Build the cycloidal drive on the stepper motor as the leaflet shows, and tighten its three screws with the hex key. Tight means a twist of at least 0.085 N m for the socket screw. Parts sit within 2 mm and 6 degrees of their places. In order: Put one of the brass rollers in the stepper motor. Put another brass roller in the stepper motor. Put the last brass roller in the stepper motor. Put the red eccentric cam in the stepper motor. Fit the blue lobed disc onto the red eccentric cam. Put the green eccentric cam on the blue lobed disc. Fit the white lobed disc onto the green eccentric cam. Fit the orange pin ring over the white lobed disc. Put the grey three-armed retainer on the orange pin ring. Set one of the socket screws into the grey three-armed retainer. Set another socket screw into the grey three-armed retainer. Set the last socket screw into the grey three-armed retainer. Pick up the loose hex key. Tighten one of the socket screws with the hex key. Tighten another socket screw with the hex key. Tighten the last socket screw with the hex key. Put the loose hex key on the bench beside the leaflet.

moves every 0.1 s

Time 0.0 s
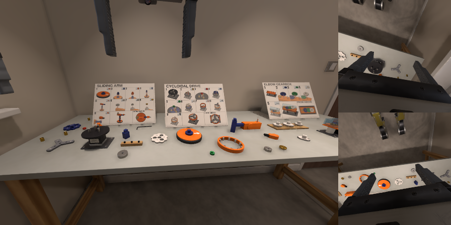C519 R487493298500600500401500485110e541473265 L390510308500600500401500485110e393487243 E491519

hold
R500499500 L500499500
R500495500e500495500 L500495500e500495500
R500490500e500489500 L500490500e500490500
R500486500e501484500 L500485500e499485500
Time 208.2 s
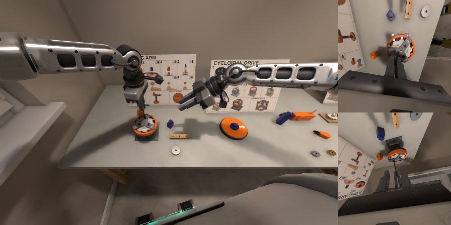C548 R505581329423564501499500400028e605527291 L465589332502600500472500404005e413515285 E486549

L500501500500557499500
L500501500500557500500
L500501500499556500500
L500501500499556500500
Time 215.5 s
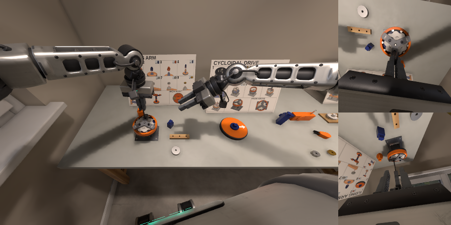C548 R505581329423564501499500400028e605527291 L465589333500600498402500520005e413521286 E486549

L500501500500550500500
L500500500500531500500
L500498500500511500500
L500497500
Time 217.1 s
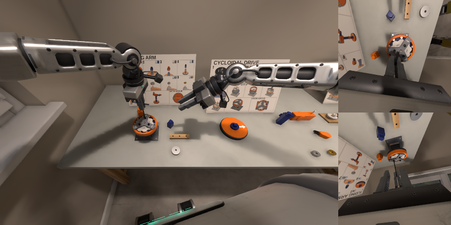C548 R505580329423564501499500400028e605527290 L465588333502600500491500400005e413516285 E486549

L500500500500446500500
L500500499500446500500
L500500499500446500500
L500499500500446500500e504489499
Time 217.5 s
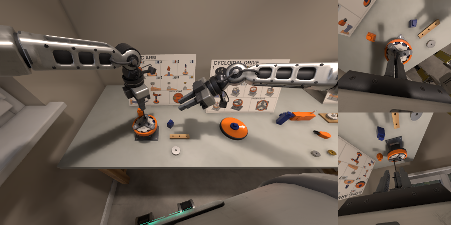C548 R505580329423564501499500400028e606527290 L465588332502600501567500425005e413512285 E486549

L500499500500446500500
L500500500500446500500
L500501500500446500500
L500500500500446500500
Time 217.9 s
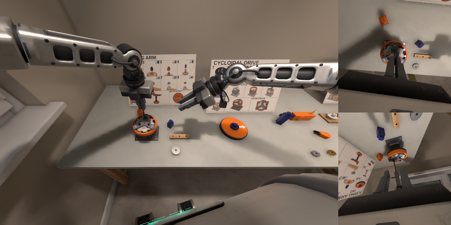C548 R505581329423564501499500400028e605527290 L465588332500600502600500498005e415509284 E486549

L500499500500446500500
L501500500500446500500
L500500500500446500500e510489500
L500500500500446500500
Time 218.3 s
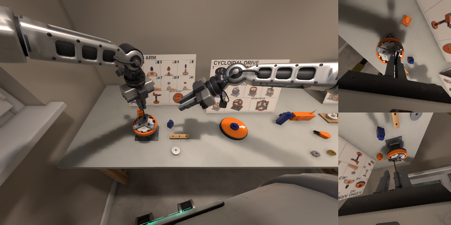C548 R505581329423564501499500400028e605527290 L465588332499600502570500571005e419505284 E486549

L500499501500446500500
L500500500500446500500
L500500500500450500500
L500500500500469500500
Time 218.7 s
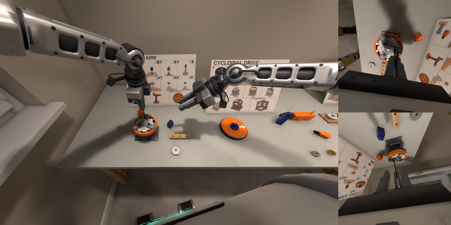C548 R505581329423564501499500400028e605527291 L465588332498600500503500600005e422501284 E486549

L500500500500489500500
hold
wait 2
L500501500
L500502500
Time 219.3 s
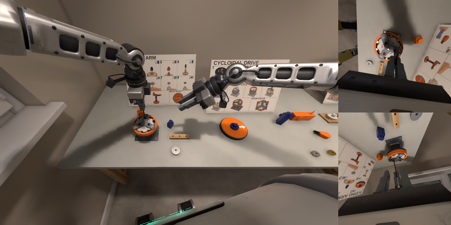C548 R505581329423564501499500400028e605527291 L465588332498600500499500600005e423501284 E486549

L500502500
L500503500
L500503500500504500500
L500502500500523500500
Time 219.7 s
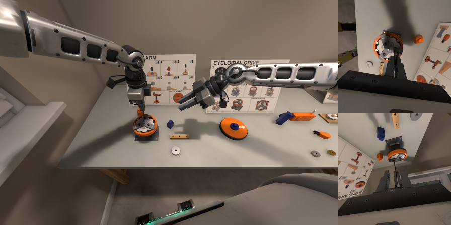C548 R505581329423564501499500400028e605527291 L465589332498600500501500600005e423502285 E486549

L500501500500543500500
L500501500500552500500
L500501500500553500500
L500501500500554500500
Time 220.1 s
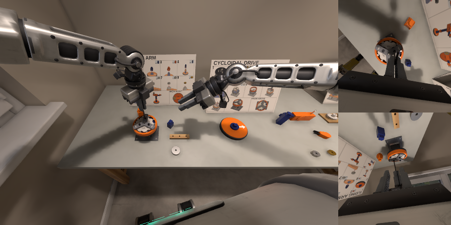C548 R505581329423564501499500400028e605527291 L465589333499600502574500568005e419505285 E486549

L500501500500554500500
L500501500500554500500e494507500
L500501500500554500500
L500501500500554500500
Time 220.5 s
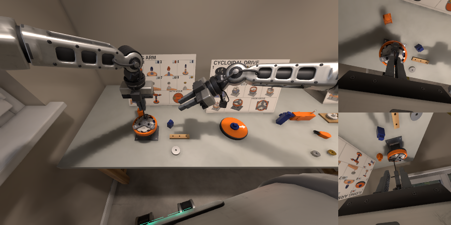C548 R505580329423564501499500400028e605527291 L465589332500600503600500492005e416508285 E486549

L500501500499554500500
L500501500499554500500
L500501500500554499500
L500501500500554499500e496506500
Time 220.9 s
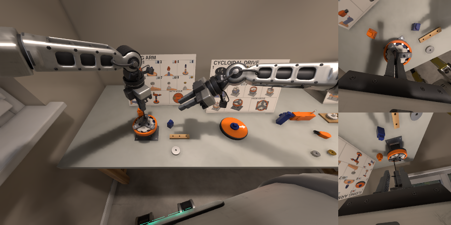C548 R505580329423564501499500400028e605527291 L465589333502600501562500422005e414513285 E486549

L500501500500554500500
L500501500500554500500
L500501500500554500500
L500501500500554500500
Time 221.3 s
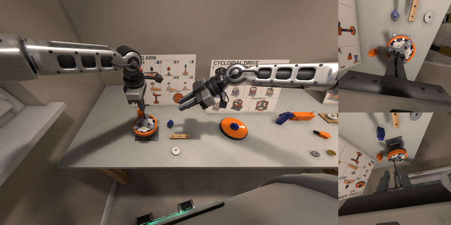C548 R505581329423564501499500400028e605527291 L465589333502600500486500401005e413516285 E486549

L500501500500554500500
L500501500499554500500
L500501500499554500500
L500501500500554500500e502502501
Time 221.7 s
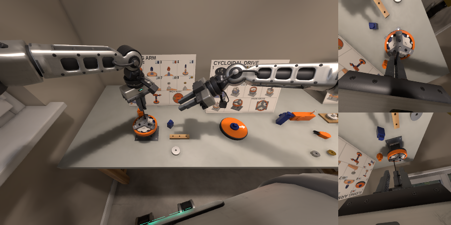C548 R505581329423564501499500400028e605527291 L465589333501600498418500442005e413519285 E486549

L500501500500554500500
L500501500500554500500
L500501500500554500500
L500501500500554500500
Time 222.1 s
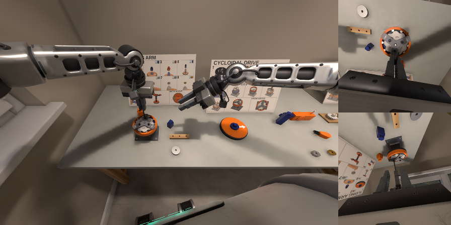C548 R505580329423564501499500400028e605527291 L465589333500600498402500520005e413520286 E486549

L500500500500551500500
L500500500500532500500
L500498500500511500500
L500496500
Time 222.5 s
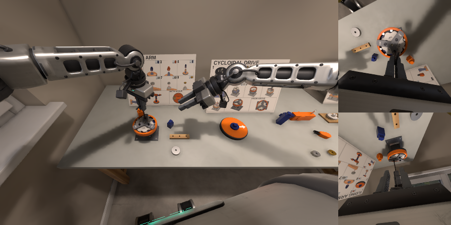C548 R505580329423564501499500400028e605527290 L465589332499600498417500556005e413521286 E486549

L500495500500496500500
L500496500500477500500
L500499500500457500500e501494500
L500500500500448500500
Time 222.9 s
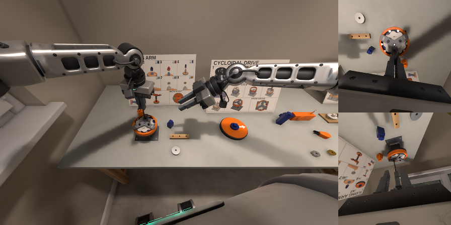C548 R505581329423564501499500400028e605527290 L465588333500600498401500515005e413520286 E486549

L500500500500447500500
L500500500500446500500
L500500500500446500500
L500500500500446500500e500494499
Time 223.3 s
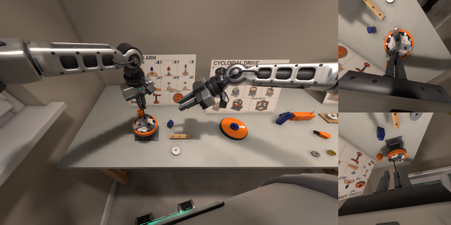C548 R505581329423564501499500400028e605527291 L465588333501600498421500439005e413518285 E486549

L499500500500446500500
L500499500500446500500
L500500500500446500500
L500500500500446500500e501492499
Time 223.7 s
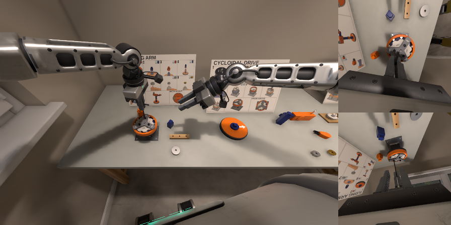C548 R505580329423564501499500400028e605527290 L465588333502600499491500400005e413516285 E486549

L500500500500446500500
L500500499500446500500
L500500499500446500500
L500499500500446500500
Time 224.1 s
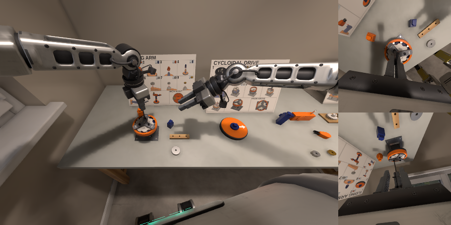C548 R505581329423564501499500400028e605527290 L465588332502600501558500419005e413512285 E486549

L501500500500446500500e505489499
L500500500500446500500
L500499500500446500500
L500500500500446500500
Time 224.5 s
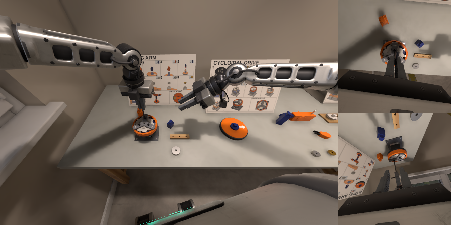C548 R505580329423564501499500400028e605527291 L465588332501600502600499497005e415508284 E486549

L500500500500446501500
L500500500500446501500
L501500500500446500500
L500500500500446500500
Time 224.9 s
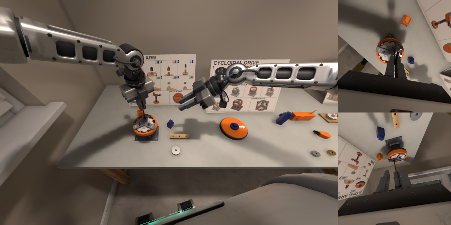C548 R505580329423564501499500400028e605527291 L465588332499600501571500571005e419505284 E486549

L500500501500446500500e510489499
L500500500500446500500
L500500500500450500500
L500500500500469500500
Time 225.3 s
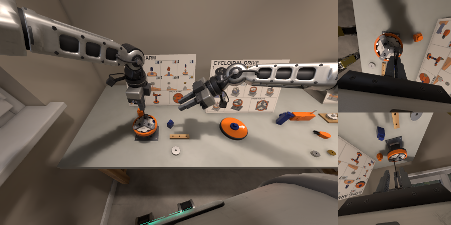C548 R505581329423564501499500400028e605527291 L465588332498600500504500600005e423501284 E486549

L500500500500489500500
hold
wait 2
L500501500
L500502500
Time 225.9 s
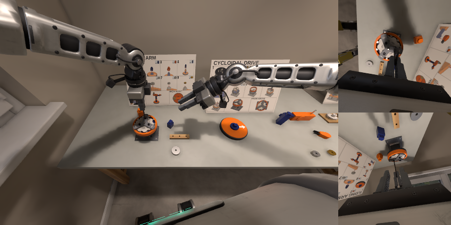C548 R505581329423564501499500400028e605527291 L465588332498600500500500600005e423501284 E486549

L500502500
L500502500
L500503500500504500500
L500503500500523500500
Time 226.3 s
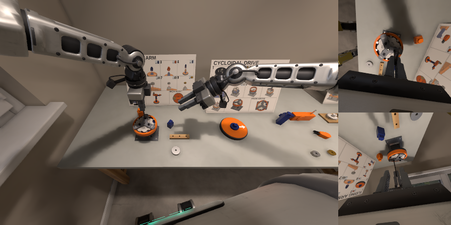C548 R505581329423564501499500400028e605527291 L465589332498600500502500600005e423502285 E486549

L500501500500544500500
L500500500500554500500
L500500500500555500500
L500500500500555500500
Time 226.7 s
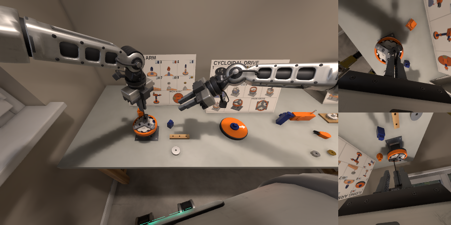C548 R505581329423564501499500400028e605527290 L465589332498600502569500573005e420505285 E486549

L500500500500556499500
L500500500499556499500
L500500500500556500500
L500500499500556500500e495506500
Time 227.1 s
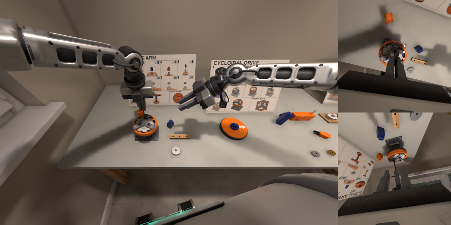C548 R505581329423564501499500400028e605527290 L465589332500600502600500497005e416509285 E486549

L500501500500555500500
L500501500500555500500
L500501500500556500500
L500500500500556500500
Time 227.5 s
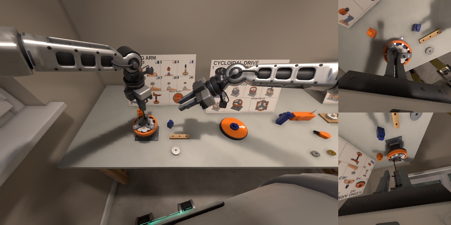C548 R505581329423564501499500400028e605527291 L465589332501600502572500431005e414513285 E486549

L500500500499555500500
L500500500499555500500
L500500500500556499500e498506500
L500501500500556499500
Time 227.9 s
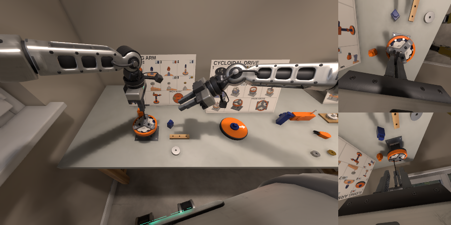C548 R505581329423564501499500400028e605527290 L465589333502600500486500401005e413516285 E486549

L500501500500556500500
L500500500500556500500
L500500500500556500500
L500500500500556500500e502502501
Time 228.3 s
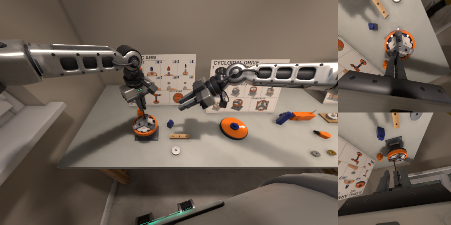C548 R505580329423564501499500400028e605527290 L465589333501600498417500445005e413519285 E486549

L500501500500552500500
L500501500500532500500
L500500500500512500500
hold
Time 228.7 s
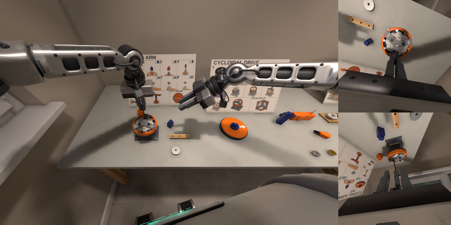C548 R505580329423564501499500400028e605527290 L465589333500600498400500491005e413519286 E486549

hold
L500500500500491500500
L500500500500482500500
L500496500500487499500
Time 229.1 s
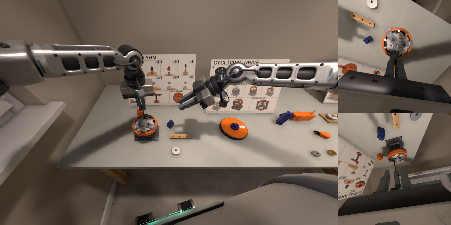C548 R505580329423564501499500400028e605527290 L465589333500600498402500482005e413519286 E486549

L501492500500496497500
L503488500501503489500
R499500500 L505486500501508481500
R493500499 L506486498502509477500
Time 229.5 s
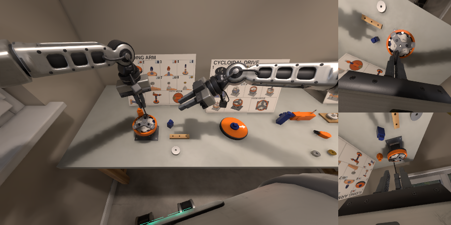C548 R505580329423564501499500400028e605527291 L466584333516599498403515480005e407520283 E486549

R486501499 L507487496503509476500
R475502497 L508489493504509475500
R467502497e477493523 L509490490504509475500
R463502496 L508492489504507478500
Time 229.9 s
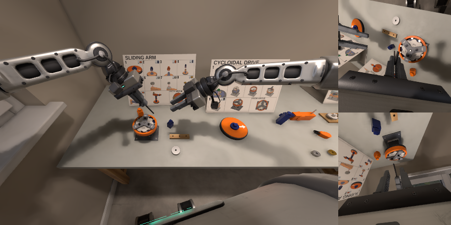C548 R497581328423564501499500400028e599525297 L469580330547588499412546493005e395529276 E486549

R465501496 L507494491504505482500e485516487
R473501497500500500500 L504497494503503490500
R482501499
R491501500 L501500500
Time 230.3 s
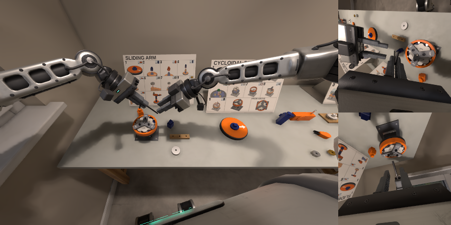C548 R483582327423564501499500400028e589522305 L472578327564577500423564501005e390533272 E486549

hold
hold
hold
hold
R496503500500499500500
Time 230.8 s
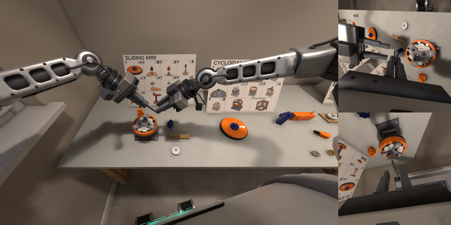C548 R482582327423564501499500400028e589522306 L472578327564577500423564501005e390533272 E486549

R491506500501499500500
R489508500501499501500
R490508500501498501500
R494505500
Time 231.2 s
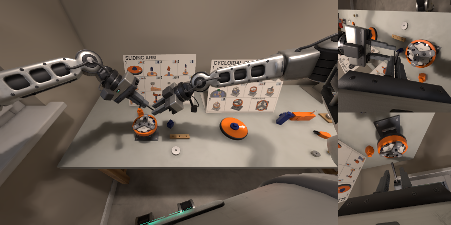C548 R477585327423563500501501400028e585524308 L472578327564577500423564501005e390533272 E486549

hold
hold
R500500500500500500472
hold
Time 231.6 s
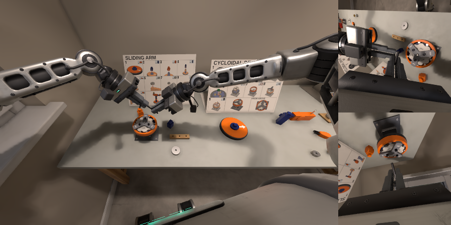C548 R477585327423563500501501400005e584524309 L472578327564577500423564501005e390533272 E486549

hold
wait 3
L500500500500500499523
hold
hold
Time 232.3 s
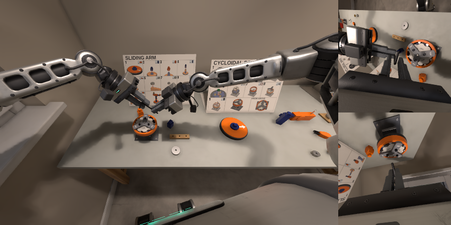C548 R477585327423564500502501400005e584524309 L472578327565576500424565501028e390533272 E486549

hold
L497497500
L492491500
L485482500
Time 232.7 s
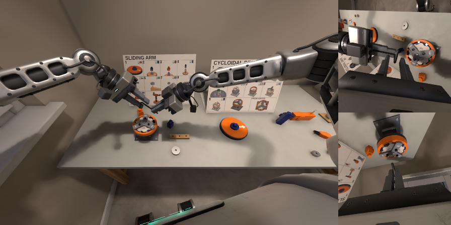C548 R477585327423563500502501400005e584524309 L470576327565576500424565501028e389533271 E486549

L479475500
L478474500
L482479500
L490487500
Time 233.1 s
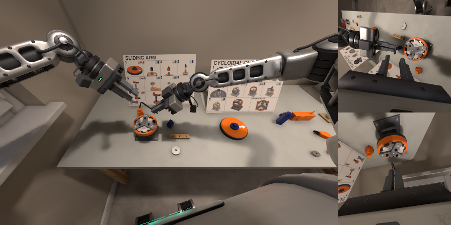C548 R477585327423563500502501400005e584524309 L461566327565576500424565501028e385529268 E486549

L496495500
hold
L500500500
hold
R503502503500500498500
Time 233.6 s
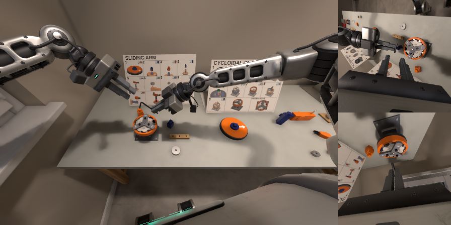C548 R477585327423564500501501400005e584524309 L460564327565576500424565501028e385528267 E486549

R508507508500500495500
R516515516501500491500
R525523524501500487500
R533529532500499483500
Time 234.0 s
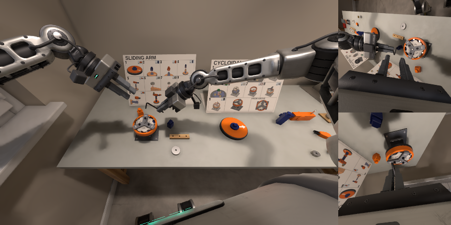C548 R484591334432573500502502400005e584524309 L460564327565576500424565501028e385528267 E486549

R538533536500499479500
R540535539501499478500
R540535540501499478500
R541535539500499477500
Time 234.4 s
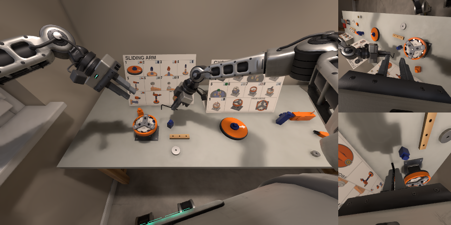C548 R501606350458591499504501400005e577526312 L460564327565576500424565501028e385528267 E486549

R542534539501499477500
R540532538501499479500
R535531534501500480500
R525527524501500483500
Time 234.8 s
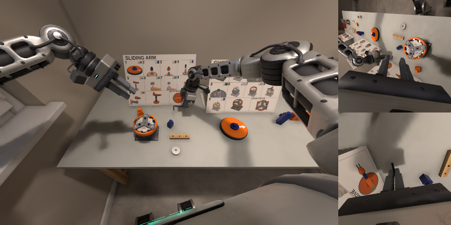C548 R518621366488599498506499400005e563532316 L460564327565576500424565501028e385528267 E486549

R513523512501499488500
R505516504501499493500
hold
R500501500
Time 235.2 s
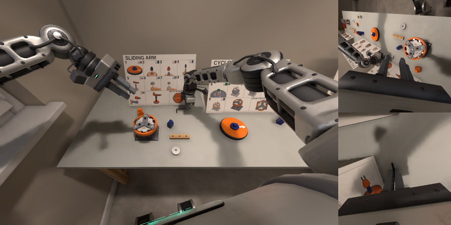C548 R522628369500600499507499400005e556537317 L460564327565576500424565501028e385528267 E486549

hold
hold
R500503500
R500505500499501500500
R499506500
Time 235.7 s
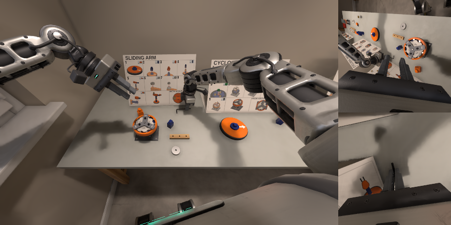C548 R522629369500600499506499400005e555538317 L460564327565576500424565501028e385528267 E486549

R499506500
hold
hold
hold
